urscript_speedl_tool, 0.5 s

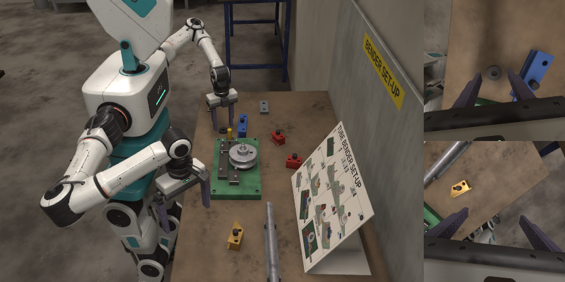R -119 830 751, 0 100 0, -78 0 -63, 128. L -6 1007 1437, 0 100 0, 94 0 35, 64. Base. Camera 1038, -3 60 80, 100 6 0

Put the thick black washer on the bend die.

speedl(in_tool([0.000, 0.000, 0.000, 0.00, 0.00, 0.00]), a=5) # right
rq_move(0) # right
speedl(in_tool([0.001, 0.000, 0.031, 0.00, 0.00, 0.00]), a=5) # left
rq_move(127) # left
set_base([0.000, 0.000, 0.000])
